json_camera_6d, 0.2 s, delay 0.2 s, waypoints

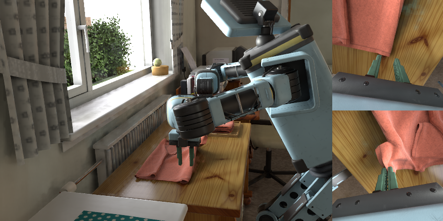R 182 96 1514, 6 97 25, -87 -7 49, 4. L 75 195 1258, 5 97 25, 96 3 -28, 32. Base. Camera 586, -5 -97 -25
{"right": {"position": [0.182, 0.096, 1.514], "rotation": [-0.491, 0.241, -0.837, -0.869, -0.075, 0.488], "gripper": 0.004}, "left": {"position": [0.075, 0.195, 1.258], "rotation": [0.281, -0.257, 0.924, 0.958, 0.025, -0.285], "gripper": 0.032}, "base": [0.000, 0.000, 0.000]}

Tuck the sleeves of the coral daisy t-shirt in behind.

{"right": {"position": [0.181, 0.096, 1.513], "rotation": [-0.490, 0.243, -0.837, -0.870, -0.074, 0.488], "gripper": 0.003}, "left": {"position": [0.086, 0.223, 1.265], "rotation": [0.277, -0.252, 0.927, 0.960, 0.028, -0.279], "gripper": 0.026}, "base": [0.000, 0.000, 0.000]}
